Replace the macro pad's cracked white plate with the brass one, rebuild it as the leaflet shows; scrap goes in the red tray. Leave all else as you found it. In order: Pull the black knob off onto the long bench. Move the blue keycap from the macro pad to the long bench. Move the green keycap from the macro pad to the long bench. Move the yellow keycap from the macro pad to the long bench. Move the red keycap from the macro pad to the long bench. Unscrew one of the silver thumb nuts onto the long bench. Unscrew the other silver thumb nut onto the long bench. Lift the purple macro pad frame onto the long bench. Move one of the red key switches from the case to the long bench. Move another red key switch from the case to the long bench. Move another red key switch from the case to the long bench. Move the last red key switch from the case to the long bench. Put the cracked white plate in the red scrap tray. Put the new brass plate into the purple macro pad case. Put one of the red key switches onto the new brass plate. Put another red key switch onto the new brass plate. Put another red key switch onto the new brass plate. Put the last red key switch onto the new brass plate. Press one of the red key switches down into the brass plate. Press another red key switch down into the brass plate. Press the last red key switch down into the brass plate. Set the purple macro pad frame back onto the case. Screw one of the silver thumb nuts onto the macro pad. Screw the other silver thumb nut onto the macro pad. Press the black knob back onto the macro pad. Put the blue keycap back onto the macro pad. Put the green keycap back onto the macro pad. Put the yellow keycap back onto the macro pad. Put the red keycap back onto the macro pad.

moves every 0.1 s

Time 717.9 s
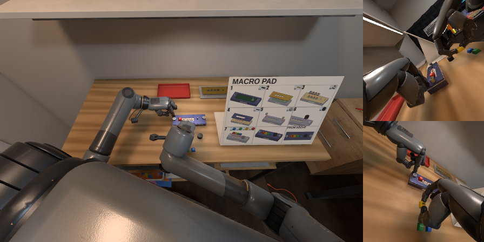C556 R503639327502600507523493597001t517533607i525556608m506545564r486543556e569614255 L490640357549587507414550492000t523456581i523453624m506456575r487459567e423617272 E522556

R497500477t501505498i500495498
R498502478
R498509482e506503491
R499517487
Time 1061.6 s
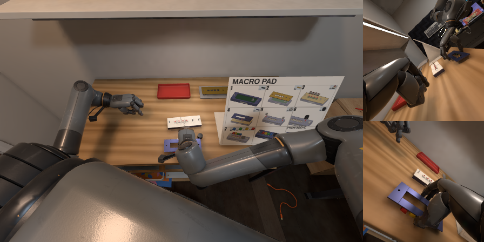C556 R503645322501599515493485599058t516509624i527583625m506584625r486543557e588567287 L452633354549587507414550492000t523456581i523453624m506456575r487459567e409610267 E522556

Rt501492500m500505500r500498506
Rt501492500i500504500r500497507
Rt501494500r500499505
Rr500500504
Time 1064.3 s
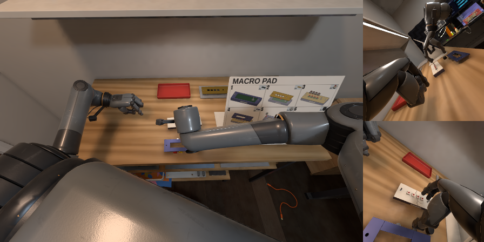C556 R505632341501600506507493600069t517502624i528593625m506582623r487540566e586560290 L452632354549587507414550492000t523456581i523453624m506456575r487459567e409610267 E522556

Rt500488499i501510500m500459463
Rt501492499i501510498m500469459
Rt500493499
Rt500494499i500504499m500496488
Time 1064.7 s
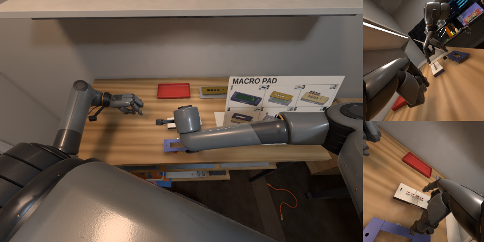C556 R505632341501600506507493600067t517490623i529604624m506545581r487540566e586560290 L452632354549587507414550492000t523456581i523453624m506456575r487459567e409610267 E522556

Rm500498494
Rm500500495
Rm500500496
Rt500503501i500497501
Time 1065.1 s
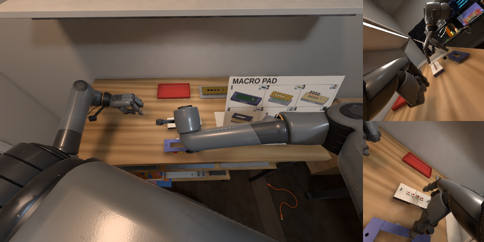C556 R505632341501600506507493600071t517487622i529605624m506544575r487540566e586560290 L452632354549587507414550492000t523456581i523453624m506456575r487459567e409610267 E522556

R500501502500501500500i500497501
R499502505t500507502i499493502m500500497r500500498
R499502507500502500500t500504501i500497501m500501500r500500501
R500503509500502500500t500507501i499493500m500500501r500500501e495499502
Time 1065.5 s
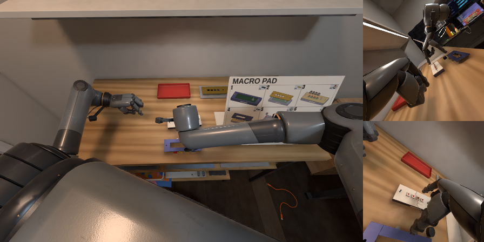C556 R504633343502600506509494599062t517493624i528600625m506544574r487540566e585561291 L452632354549587507414550492000t523456581i523453624m506456575r487459567e409610267 E522556

R501504511500502500500t500510500i499490499r500500501e495499502
R500503511500502500500t500512496i499490498
R500503510500503500500t500510493i499491492
R500503510t500510487i499489486
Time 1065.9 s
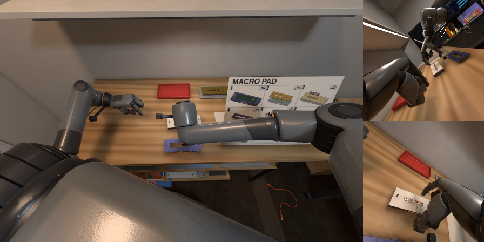C556 R505635348502600506513494599041t517507619i527586621m506544575r487540567e582562292 L452633354549587507414550492000t523456581i523453624m506456575r487459567e409610267 E522556

R500504510500502501500t500511487i499489486
R500505510500502501500t500511490i499490491
R500508509500502500500t500511495i499490496
R500512508t500509498i499491499
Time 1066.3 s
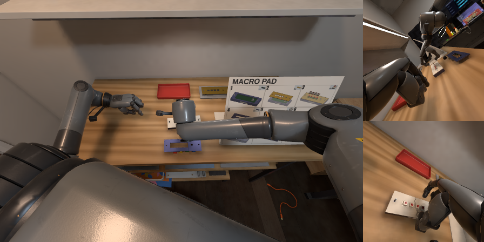C556 R504638352502600506515494599021t517520608i526572609m506544575r487540567e580564292 L452633354549587507414550492000t523456581i523453624m506456575r487459567e409610267 E522556

R500515505t500504500i499495500
R500515502i500497500
R500511500501501500500e497503500
R500507499t500501500
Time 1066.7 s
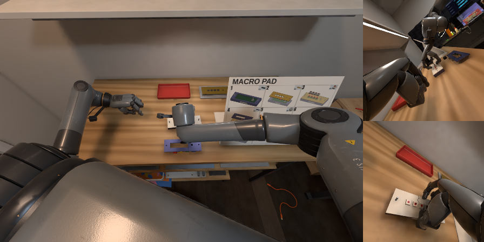C556 R504644353502600506516494599016t517523608i526568609m506544575r487540567e578566292 L452633354549587507414550492000t523456581i523453624m506456575r487459567e409610267 E522556

Rt500499500
Rt501502499i500497499m500500499r500500499
R500500500t500502500i500499500m500500499r500501500
Rt500502499i500498499r500500499
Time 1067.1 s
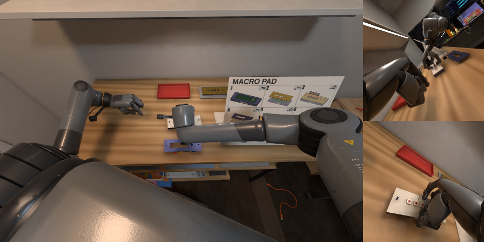C556 R504644353502600506516493599014t517525608i526566608m506544574r487541566e578567292 L452633354549587507414550492000t523456581i523453624m506456575r487459567e409610267 E522556

Rt500501500i500501501m500500501r500500501
Rm500500501
R501501500
R501502500
R501502500
hold
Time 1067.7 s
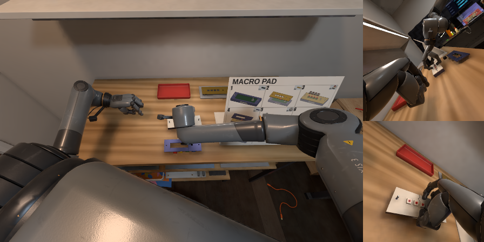C556 R505645353502600506516493599013t518525607i526567609m506544575r487540567e578567292 L452633354549587507414550492000t523456581i523453624m506456575r487459567e409610267 E522556

R500501499
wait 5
R500501500
Ri500501500
hold
hold
Rt500503500i500497500
R500501500t500505500i500496500
Ri500495500
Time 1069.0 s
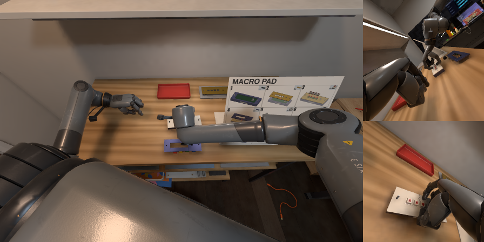C556 R505645353502600506516493599009t518528607i526564609m506544575r487540567e578567292 L452633354549587507414550492000t523456581i523453624m506456575r487459567e409610267 E522556

Ri500496500
Ri500496500
Ri500496500
Rt500502500i500496500
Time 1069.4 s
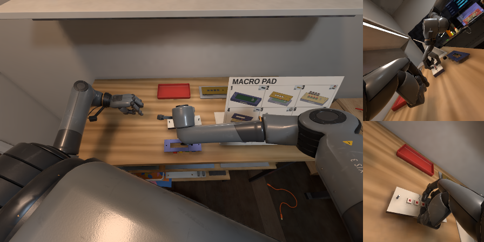C556 R504645353502600506516493599005t518531607i525560608m506544575r487540567e578567292 L452633354549587507414550492000t523456581i523453624m506456575r487459567e409610267 E522556

Ri500496501
Rt500503501i500501501
Rt500499500i500499500
Rt500502499i500498498m500500498r500500498
Rt500502499i500496498m500500497r500500497
Rt500503499i500496498
Rm500500497r500500497
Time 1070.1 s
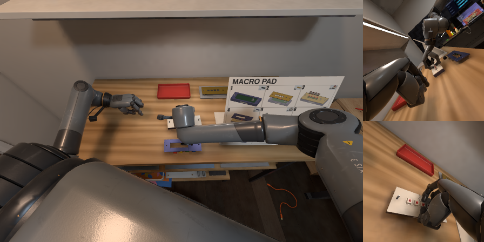C556 R504645353502600506516493599003t517531607i525559609m506544572r487540564e578567292 L452633354549587507414550492000t523456581i523453624m506456575r487459567e409610267 E522556

Rm500500497r500500497
R500500500t501504499i500495498m500500497r500500497
Rt501505498m500500497r500500497
Rm500500497r500500497
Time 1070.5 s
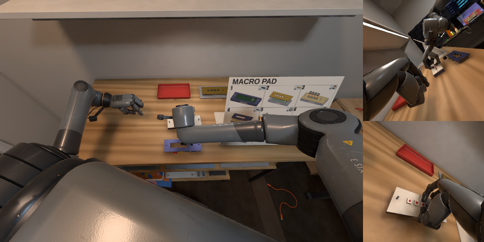C556 R504645353502600506516493599003t517531607i525559609m506544569r487540561e578567292 L452633354549587507414550492000t523456581i523453624m506456575r487459567e409610267 E522556

R500499500i500494498m500500497
R500498500m500500497r500501497
R500497500
R500496499t501506498m500500497
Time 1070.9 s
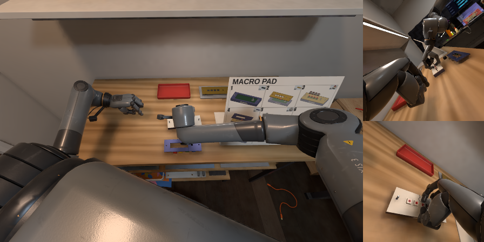C556 R505645353502600506516494599003t517531607i525558610m506544566r487541558e578567292 L452633354549587507414550492000t523456581i523453624m506456575r487459567e409610267 E522556

hold
R500497500t501506498i500495497m500501498r500501499
R500498500
Ri500494497r500501499
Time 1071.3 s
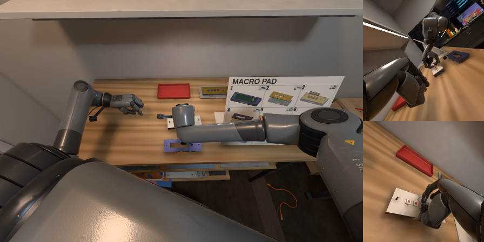C556 R504644353502600506516493599000t517534607i525556609m506545563r486542556e578567292 L452633354549587507414550492000t523456581i523453624m506456575r487459567e409610267 E522556

hold
R500499500
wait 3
Rt501504498i500496498
Rt500501500i500499500
Rt500499500i500501500
Rt500498500i500502500
Rt500497500i500503500
Rt500495500i501507500m500499504r500499504
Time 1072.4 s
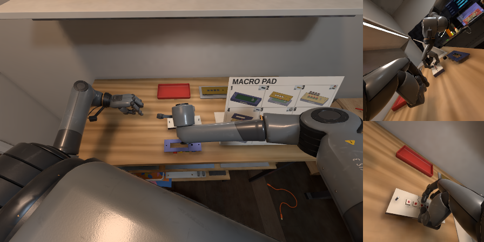C556 R504643353502600506516493599003t517532608i525557609m506545563r486542556e578566292 L452633354549587507414550492000t523456581i523453624m506456575r487459567e409610267 E522556

Rt500497500m500500506r500499505
Rm500501507r500499505
Rm500500506r500499506
Rm500500505r500499505
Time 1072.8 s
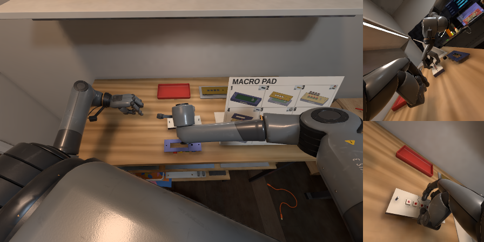C556 R504643353502600506516493599009t517529608i525563609m506545571r487541563e578566292 L452633354549587507414550492000t523456581i523453624m506456575r487459567e409610267 E522556

R500500500500499500500t500499500i500501500m500499504r500499504
R500500500500494500500r500500502
R500501500500490500500i500501500
R500502500500490500500m500500501r500500501
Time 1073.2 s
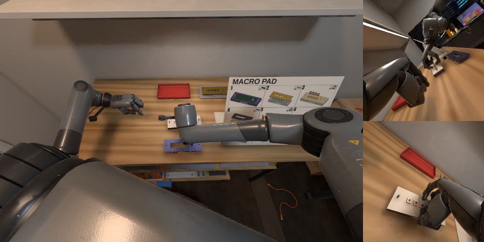C556 R504644353501600506506494600009t517528608i526564609m506544574r487540566e579566292 L452633354549587507414550492000t523456581i523453624m506456575r487459567e409610267 E522556

R501502501500491500500
R500502500
R500502500
hold
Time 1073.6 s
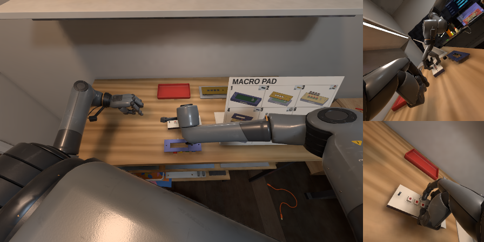C556 R504645353501600506500494600010t517528608i526564609m506544575r487540567e581566291 L452633354549587507414550492000t523456581i523453624m506456575r487459567e409610267 E522556

R500501500
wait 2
Ri500499500
Rt500505500i499495500
R500501500
R500502500i499495500
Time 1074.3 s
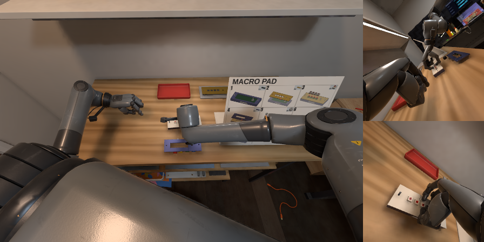C556 R504645353501600506500494600005t517531608i525561609m506544575r487540567e580566291 L452633354549587507414550492000t523456581i523453624m506456575r487459567e409610267 E522556

R501503499t500497500i499495500
Ri499495500
R501502500i499495500
Rt501501500i500498499
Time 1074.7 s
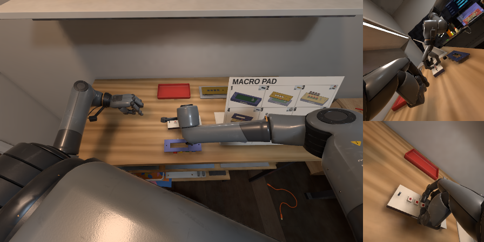C556 R504645353501600507500493600004t517530607i525557609m506544575r487540567e581566291 L452633354549587507414550492000t523456581i523453624m506456575r487459567e409610267 E522556

Rt501506498i500496497m500500497r500500497
Rt501510496i499493494
Rm500500497r500500497
Rt501510497i499490495m500500497r500500497
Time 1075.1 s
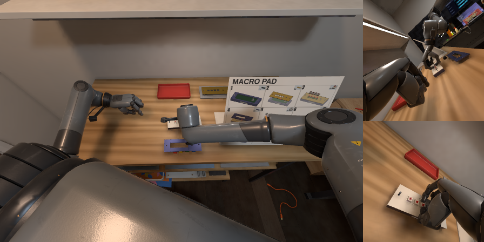C556 R504645353501600507500493600003t517531607i525557608m506544572r487540564e581566291 L452633354549587507414550492000t523456581i523453624m506456575r487459567e409610267 E522556

R500502499m500500497r500500497
Rm500500497r500500497
Rm500500497r500500497
hold
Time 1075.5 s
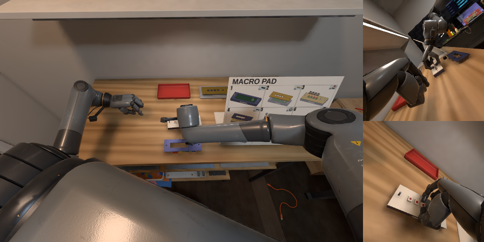C556 R504645353501600507500493600003t517531607i525557609m506544568r487540560e580566291 L452633354549587507414550492000t523456581i523453624m506456575r487459567e409610267 E522556

Rt501509496m500500497r500501497
hold
Rm500500497
Rr500501499
hold
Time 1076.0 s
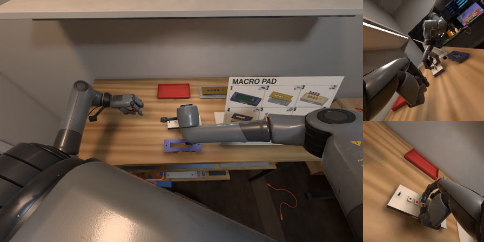C556 R504645353501600507500493600003t517531607i525557609m506544564r487542557e580566291 L452633354549587507414550492000t523456581i523453624m506456575r487459567e409610267 E522556

R500500500
hold
R500501499t501510495i499489493m500501499r500501499
R500500499
hold
R500498499
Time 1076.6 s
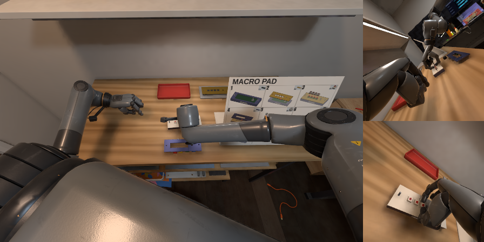C556 R504645353501600506500494600003t517531608i525557609m506545563r486543556e580566291 L452633354549587507414550492000t523456581i523453624m506456575r487459567e409610267 E522556

hold
R500497500
R501496500
hold
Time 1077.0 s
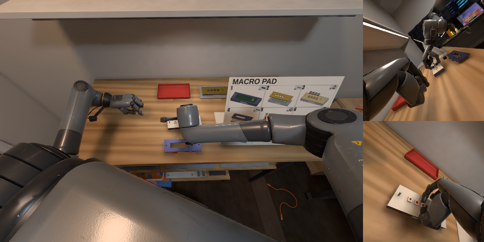C556 R504645353501600506500494600003t517531608i525557609m506545563r486543556e581566291 L452633354549587507414550492000t523456581i523453624m506456575r487459567e409610267 E522556

R500496500
hold
hold
L501500499
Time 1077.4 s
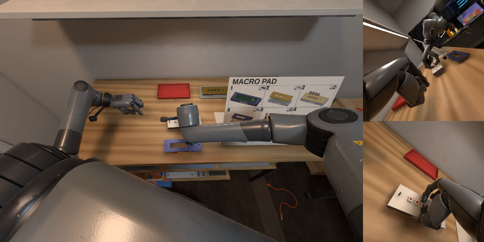C556 R504644353501600506500494600003t517531608i525557609m506545563r486543556e581565291 L452633354549587507414550492000t523456581i523453624m506456575r487459567e409610267 E522556

L507501499500500501500
L515501499500500502500
R500499500 L524502499500500503500
L531502499499500504500
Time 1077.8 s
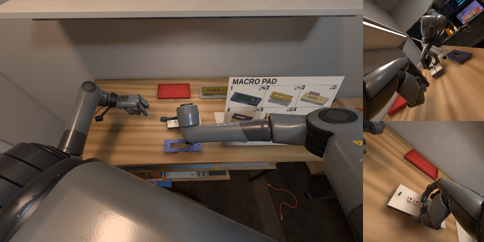C556 R504644353501600506500494600003t517531608i525557609m506545563r486543556e581565291 L459634354546588507412547492000t523456581i523453624m506456575r487459567e411611267 E522556

L534502498500500505500
R500500499 L535502498500500505500
L535502498500500504500
R500500500 L534502499500500504500
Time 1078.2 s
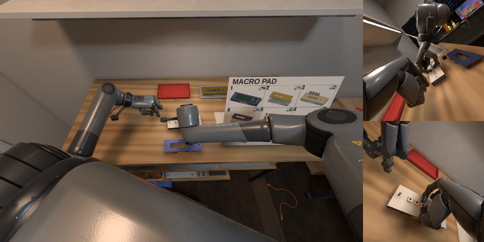C556 R504645353501600506500494600003t517531608i525557609m506545563r486543556e581566291 L474635353540591506409540492000t523456581i523453624m506456575r487459567e413612268 E522556

L534505499500500504500
R501500500 L533508499500500503500
L528509499
L522508499
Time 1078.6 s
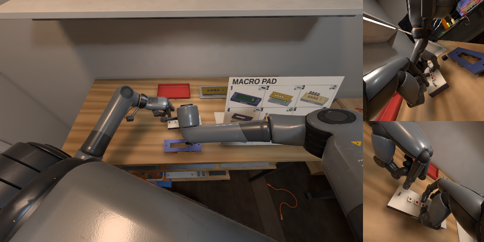C556 R504645353501600506500494600003t517531608i525557609m506545563r486543556e581566291 L487638353537593505407537492000t523456581i523453624m506456575r487459567e417614271 E522556

L516506500
R500500500 L512504500
L506502500
hold
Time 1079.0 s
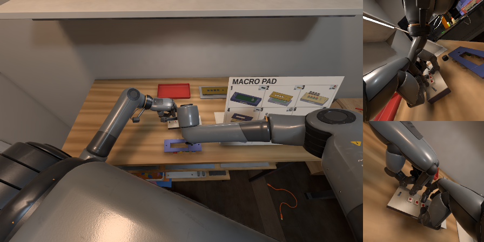C556 R504645353501600506500494600003t517531608i525556609m506545563r486543556e580566291 L491640353537593506407537492000t523456581i523453624m506456575r487459567e419615272 E522556

L500500500
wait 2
L500500500
Rt502511495 L501501500
L501502500
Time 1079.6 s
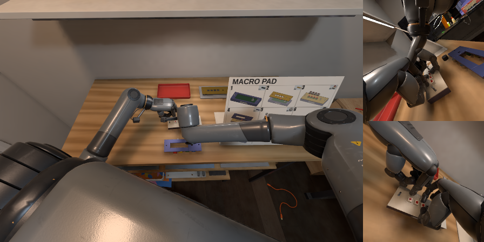C556 R504645353501600506500494600003t517531608i525556609m506545563r486543556e581566291 L491640353537593506407537492000t523456581i523453624m506456575r487459567e419615272 E522556

L501503500
L501503499
L501503499
L500504500i500499500
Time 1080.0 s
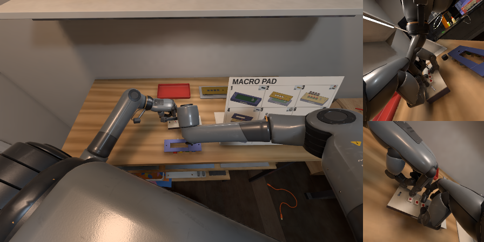C556 R504645353501600506500494600003t517531608i525556609m506545563r486543556e581566291 L492641353537593506408537492000t523456581i523454624m506456575r487459567e419615271 E522556

hold
L500505500i500500501
Li500498501
hold
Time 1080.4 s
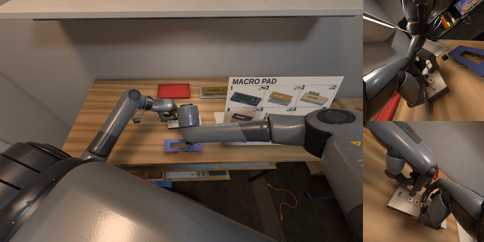C556 R504645354501600507500493600003t517531608i525556609m506545563r486543556e581566291 L492641354537593506408538492000t523456581i523453624m506456575r487459567e419615272 E522556

L500505500i500499500
hold
hold
R500499500t503511495i499489493 Li500501500
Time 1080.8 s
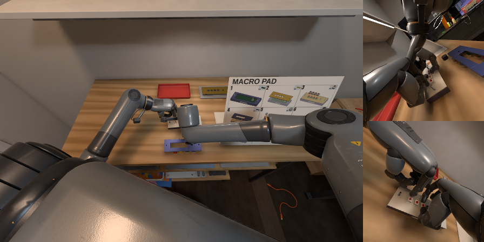C556 R504645354501600507500493600003t517531608i525557609m506545563r486543556e581566291 L492641354537593506408538492000t523456581i524452624m506456575r487459567e419615272 E522556

R500499499 Li500502500
R500498499 Li500503499
R500497499 Li500501500
R500496499
R500495500
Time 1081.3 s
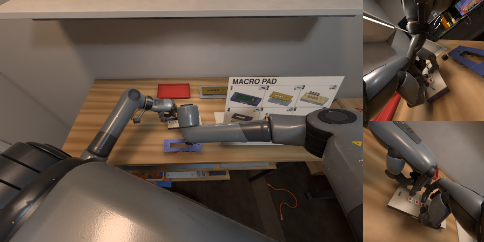C556 R504645353501600506500494600003t517532608i525557610m506545563r486543556e581566291 L492641353537593506408538492000t523456581i523453624m506456575r487459567e419615272 E522556

R500494500
R500494501t502511495i499488493
hold
hold
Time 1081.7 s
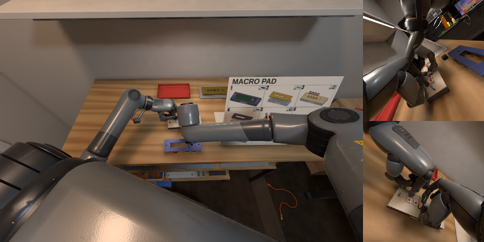C556 R504643353501600506500494600000t517533607i525554609m506545563r486543556e581565292 L492641354537593506408538492000t523456581i523453624m506456575r487459567e419615272 E522556

hold
hold
hold
R500499501
